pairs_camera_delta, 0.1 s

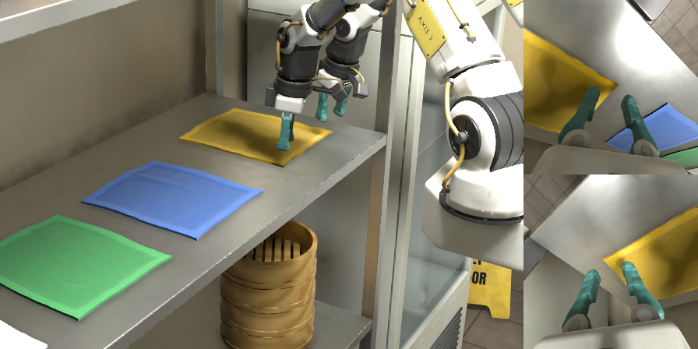R 137 -125 1728, -15 81 57, -78 26 -57, 32. L 44 -67 1598, -12 89 44, -19 41 -89, 32. Camera 1723, 1 -91 -43

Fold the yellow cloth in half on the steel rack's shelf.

R: position x=-3 y=+14 z=+10 rotation rx=-0.1 ry=+0.5 rz=+0.2 | L: position x=-1 y=+15 z=+8
